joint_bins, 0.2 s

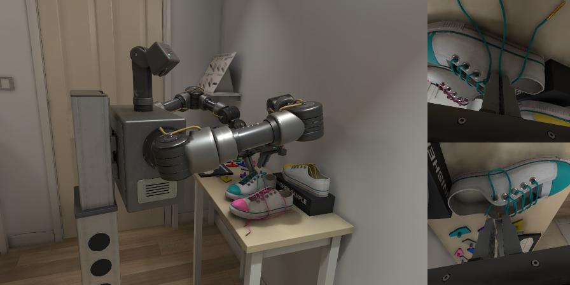R joints 104 17 -92 91 -69 21 75, 540 -21 138, -4 38 -92, -99 -10 0, 12. L joints 106 28 -112 106 -35 13 -89, 534 36 92, 6 -60 -80, 99 10 0, 3. Torso joints 608. Base. Camera -154 -898 507, 45 86 -25, 89 -46 4

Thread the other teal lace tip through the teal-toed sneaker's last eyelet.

123 127 127 128 130 124 129 29 128 128 128 128 128 128 128 13 128 128 128 128
